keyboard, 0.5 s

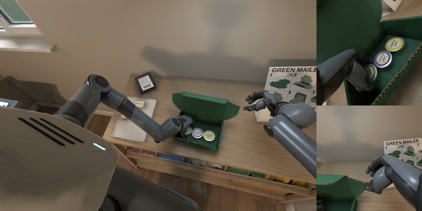R 305 640 408, -53 79 31, 54 3 84, 29, tips 16 24 124, 26 69 125, 6 70 125, -13 40 66. L 33 844 402, -1 100 0, -60 0 -80, 55, tips 16 -10 124, 27 -81 125, 6 -82 125, -14 -43 56. Base. Camera 1649, -12 82 56, 99 15 0

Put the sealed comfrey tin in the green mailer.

L> a1 f1 s1 x15 thumb 0 4 0 index 1 -1 0 middle 0 -2 0
